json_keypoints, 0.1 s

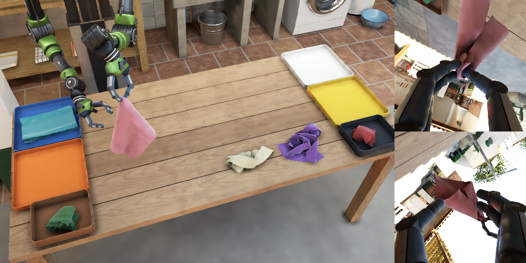R 519 -44 213, 76 65 -4, -52 65 55, 55, tips 0 -37 145, 12 36 147, -12 35 147. L 672 42 446, 67 -9 -74, -23 92 -31, 2, tips 0 11 145, 12 -6 146, -12 -11 146. Base. Camera 1739 4 1393, -64 20 -74, 31 95 0
{"right": {"points": [427.9, -121.7, 217.9, 538.8, -68.3, 192.1, 499.4, -19.5, 233.6], "thumb": [0.0, -36.8, 145.5], "index": [11.5, 35.8, 146.5], "middle": [-11.5, 35.2, 146.6]}, "left": {"points": [592.1, 52.9, 535.0, 669.8, 52.7, 442.8, 674.9, 32.1, 449.9], "thumb": [0.0, 10.8, 145.0], "index": [11.5, -6.4, 146.2], "middle": [-11.5, -11.1, 146.2]}, "base": [0.0, 0.0, 0.000]}

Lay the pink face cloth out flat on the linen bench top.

{"right": {"points": [441.8, -121.2, 203.8, 551.2, -60.9, 188.2, 510.9, -22.0, 238.8], "thumb": [0.0, -36.4, 145.6], "index": [11.5, 35.5, 146.6], "middle": [-11.5, 35.1, 146.6]}, "left": {"points": [591.8, 53.3, 538.3, 670.8, 51.8, 447.5, 675.2, 33.3, 453.8], "thumb": [0.0, 3.9, 142.1], "index": [11.5, -0.3, 144.5], "middle": [-11.5, -7.9, 144.9]}}
